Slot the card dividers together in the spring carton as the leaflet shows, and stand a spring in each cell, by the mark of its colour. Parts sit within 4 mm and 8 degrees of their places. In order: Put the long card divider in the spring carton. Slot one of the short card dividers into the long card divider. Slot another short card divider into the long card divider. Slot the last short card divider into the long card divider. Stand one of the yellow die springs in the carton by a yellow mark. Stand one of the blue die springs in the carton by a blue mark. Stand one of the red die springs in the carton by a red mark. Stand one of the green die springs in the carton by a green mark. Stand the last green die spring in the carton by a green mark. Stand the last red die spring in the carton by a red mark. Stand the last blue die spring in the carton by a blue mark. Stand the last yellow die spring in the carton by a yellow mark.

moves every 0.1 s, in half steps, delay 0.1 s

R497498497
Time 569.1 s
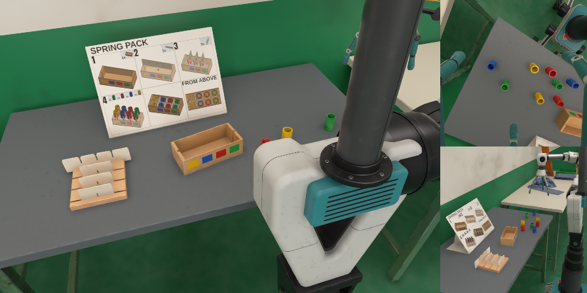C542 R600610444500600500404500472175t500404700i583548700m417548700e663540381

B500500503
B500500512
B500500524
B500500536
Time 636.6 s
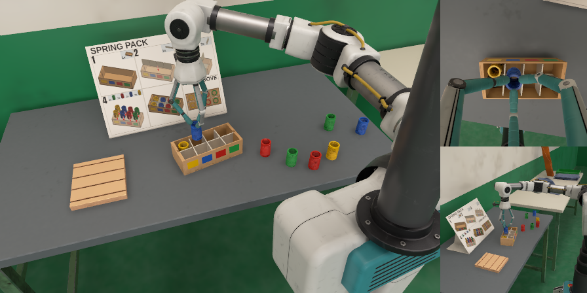C542 R477646443500600500600500495018t500486698i514509698m486508698e564586428

R497526497
R497536497
R500544498
R500546498
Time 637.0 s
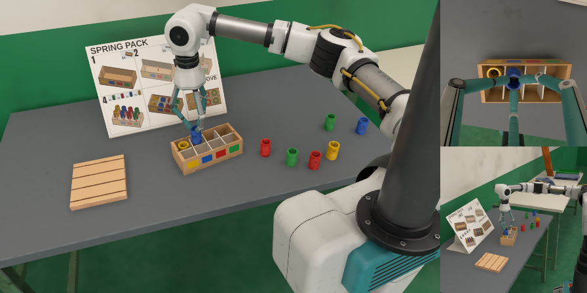C542 R476652443500600500600500495018t500486698i514509698m486508698e564589428

R500540498
R499530496
R499522496
R500514498
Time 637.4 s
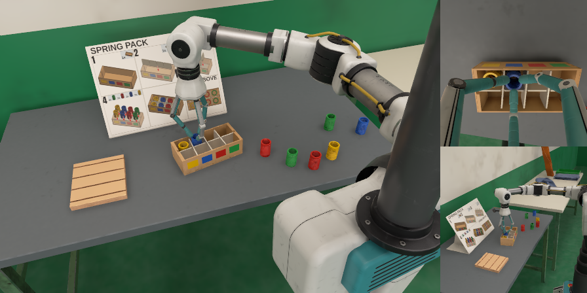C542 R476659443500600500600500495018t500486698i514509698m486508698e564593428

R500508498
hold
Rt500505498i491494497m508495497
Rt500498500i499499499m501499499
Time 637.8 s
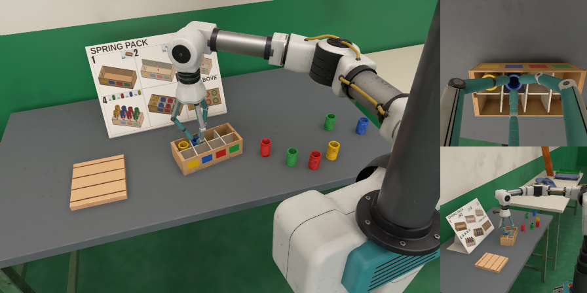C542 R476661443500600500600500495018t500486698i514509698m486508698e564594428

Rt500493501i504502501m496502501
Rt500493502i505503501m495503502
hold
R500498498
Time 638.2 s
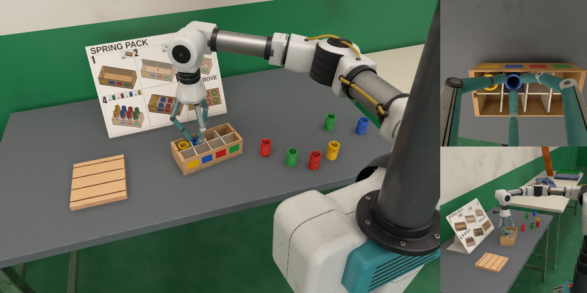C542 R476661443500600500600500495029t500479699i518510699m482510699e564594428

hold
hold
hold
hold
R501480498
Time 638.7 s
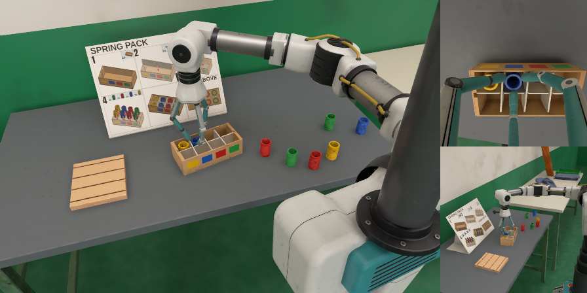C542 R476661443500600500600500495030t500478700i519511699m482510700e564594428

R507462496t500498499i502501500m498501499
R534450494t500494499i505503500m495503499
R566456493t500495500m495503500
R595470492
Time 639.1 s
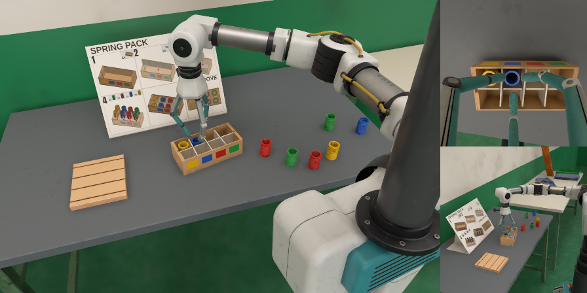C542 R480655443500600500600500495038t500474699i522513699m478512699e570590429

R611486492
R619496490
R621500490
R620500488
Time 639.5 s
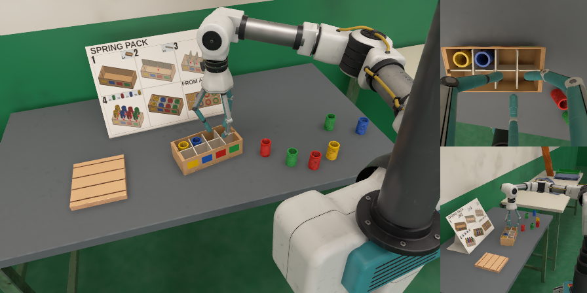C542 R500653442500600501600500495042t500473700i524514699m476513700e591591431

R620504488
R613510490
R601516491
R572522493
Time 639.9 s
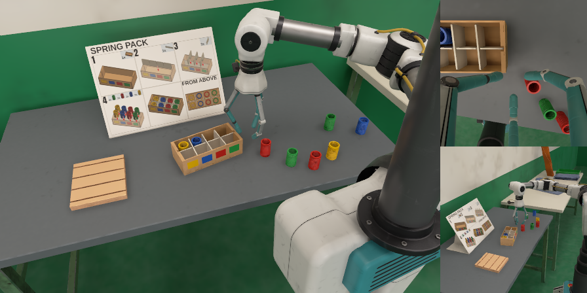C542 R521654441500600501600500495042t500473700i524514699m476513700e611593429

R546524493
R519518495
hold
hold
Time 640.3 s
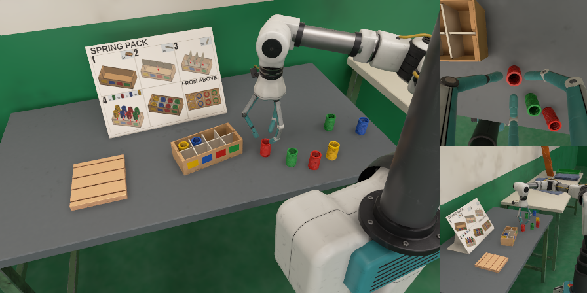C542 R529658440500600500600500495042t500473700i524514699m476513700e617595427

hold
R499506496
R499516496
R499522496
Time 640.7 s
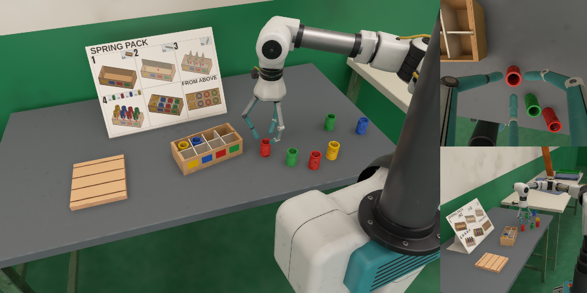C542 R529660440500600500600500495042t500473700i524514699m476513700e617595427

R498520499
R500512498
hold
hold
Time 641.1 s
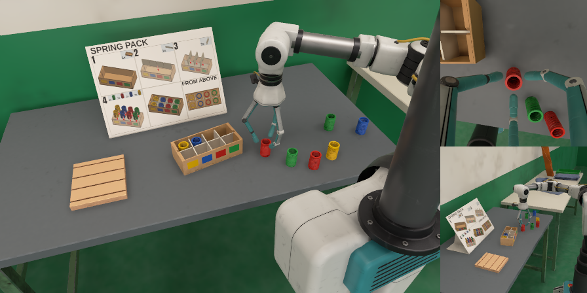C542 R529663440500600500600500495042t500473700i524514699m476513700e617596427

Rt500503500i498499500m503499500
Rt500505500i496498500m505497500
Rt500505500i496498500
Rt500505500i496498500m505497500
Rt500505500i496498500m505497500
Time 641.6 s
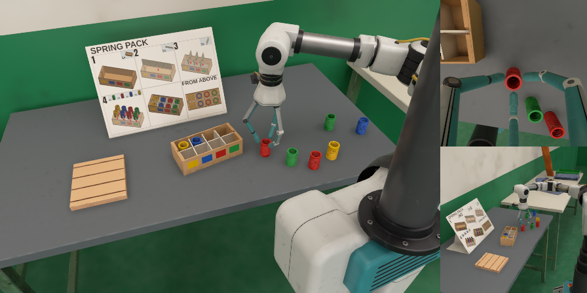C542 R530663440500600500600500495032t500478700i520512699m481511700e617596427

Rt500505500i496498500m505497500
Rt500501500i496497500m501500500
Rt500502499i499499499m502499499
Rt500506498i494496498m508495497
Rt500508497i492495497m511493496
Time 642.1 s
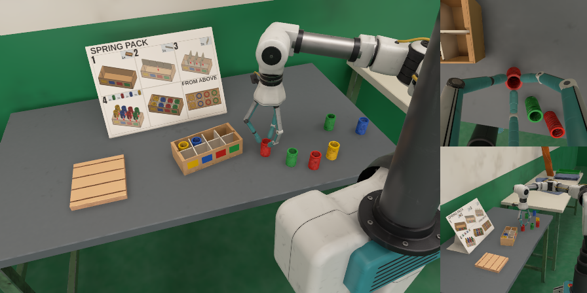C542 R530662440500600500600500495025t500481699i517510699m484509700e617596427

Rt500507498m509495497
Rt500506498i492496497m508495497
Rt500507498i491495497m510495497
Rt500508498i489494496m511494496
Rt500509498i488493496m513493496
Rt500510497i487492495m514492495
R498498499
R498484499
R497462497
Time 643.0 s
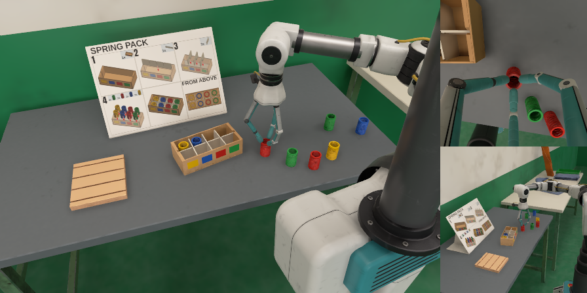C542 R529662440500600500600500495018t500485698i515508698m487507699e617596427

R495430497t500506498i491495497m509495497
R487410499
R460412505t500507498i490494497m511494496
R429430511t500509497i488493496m513493495e428462517
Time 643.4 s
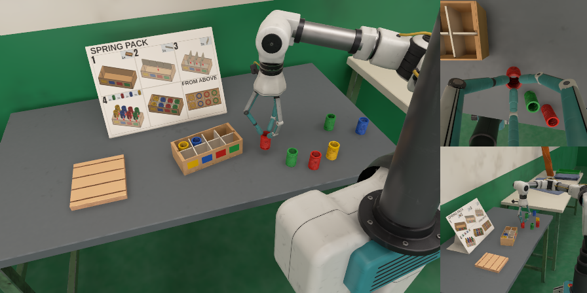C542 R528650440500600500600500495018t500485698i514509699m487507699e613591428

R401458515t500510497i487492495m514492494
R387478518500500500500
R383494519
R384496521
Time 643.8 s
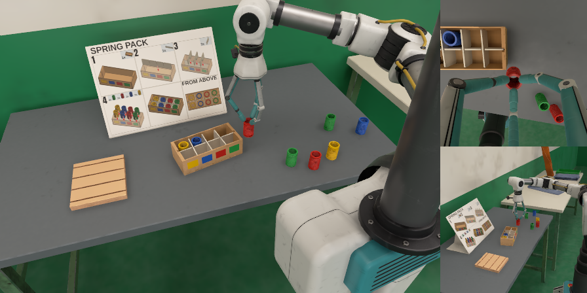C542 R511644444501600499600499495018t500485698i514509699m487507699e594587431

R389498518
R401500515
R425506512
R450510508
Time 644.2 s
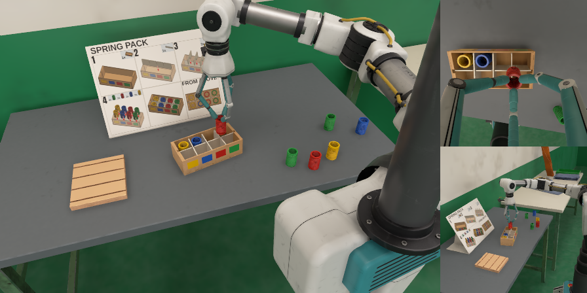C542 R492644447501600499600499495018t500485698i514509699m487507699e576585430

R476508504
hold
hold
R499498496
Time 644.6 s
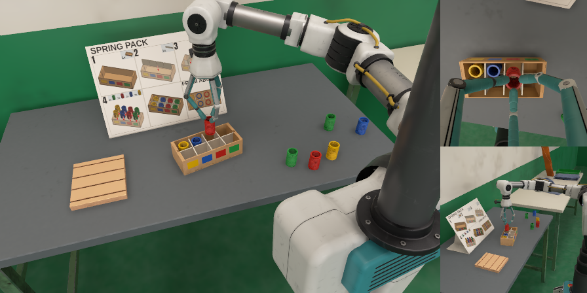C542 R487645448500600500600500495018t500485698i514509699m487507699e573586430

hold
hold
R497500497
R497504497
R498512499
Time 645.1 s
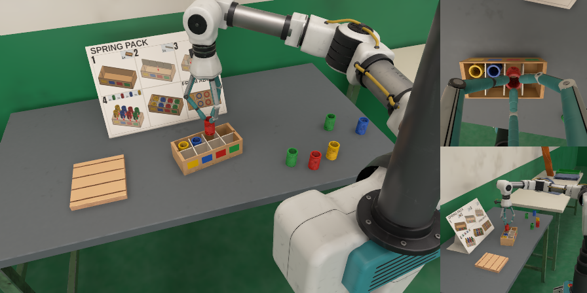C542 R487646448500600500600500495018t500485698i514509699m487507699e573586430

R500520498
R500530498
R499538496
R499544496
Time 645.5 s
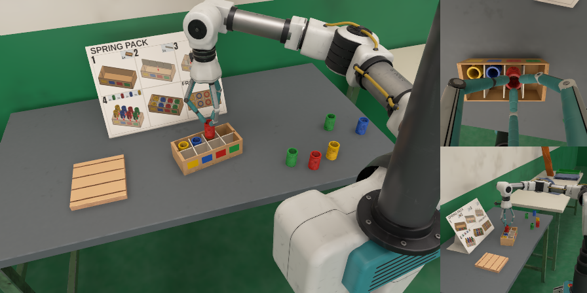C542 R487650448500600500600500495018t500485698i514509699m487507699e573589430

R499544496
R500538498
R500528498
R500520498
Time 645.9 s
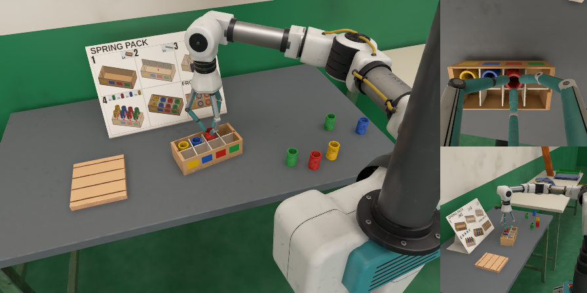C542 R487658448500600500600500495018t500485698i514509699m487507699e574593430

R500512498
hold
R499502496
Rt500506498i491494496m509495496
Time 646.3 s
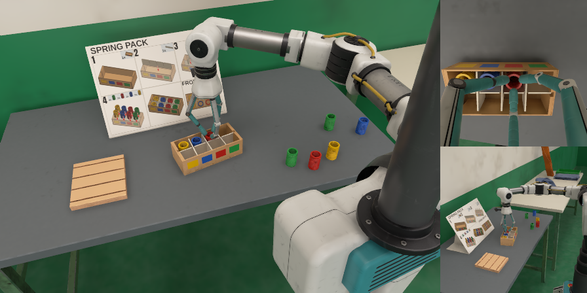C542 R487661448500600500600500495018t500485698i514509699m487507699e574594430

Rt500499500i498499499m501500499
Rt500494501i504502501m495503501
Rt500493501i505502501m494504501
hold
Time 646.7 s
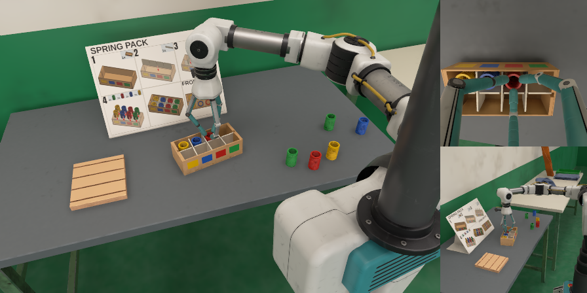C542 R487661448500600500600500495024t500481699i516509699m485509699e574594430

Ri502501500
hold
hold
R500480498
R505462497t500497500i503502500m496502500
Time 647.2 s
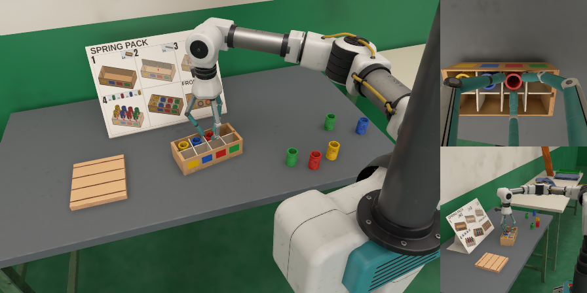C542 R487660448500600500600500495031t500478699i519511699m481511699e574594430

R530450487500498500500t500495500i505503500m495503500
R562454477500496500500
R591470466500494500500i502501500
R606484463500494500500t500499500
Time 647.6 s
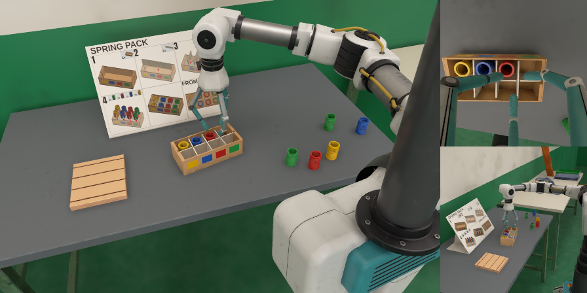C542 R496653445500600500600500497041t500473699i524514699m477514699e584590431

R614496461500492500500
R616500460500492498500
R616500458498492499500
R614500459498494499500
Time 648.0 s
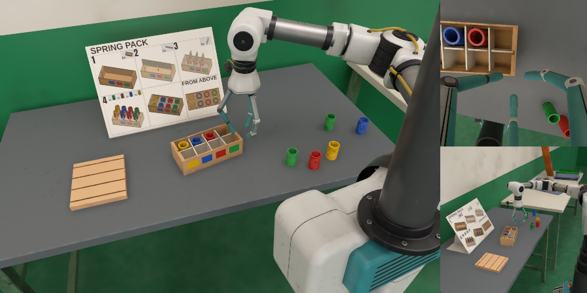C542 R517653439499600501600501502042t500473699i524514699m476514699e605592430

R614500459498494499500
R612502459500494498500
R606510461500492498500
R597516465
